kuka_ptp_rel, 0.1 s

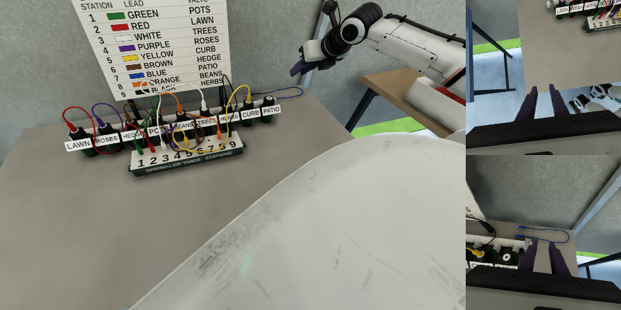R joints 118 102 -111 99 66 -58 29, 467 -657 175, 62 -30 -73, -45 -89 -1, 30. L joints 108 80 -79 112 101 -95 8, 428 367 270, 31 -15 -94, -43 -90 0, 32. Torso joints 330. Base. Head -41 50. Camera 128 -51 495, 48 -43 -76, -66 -75 0

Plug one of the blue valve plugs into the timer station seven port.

R: PTP_REL {A1 -2.09, A2 -2.91, A3 -2.03, A4 -4.86, A5 -1.85, A6 2.30, A7 5.71}
R: GRIP(34.7)
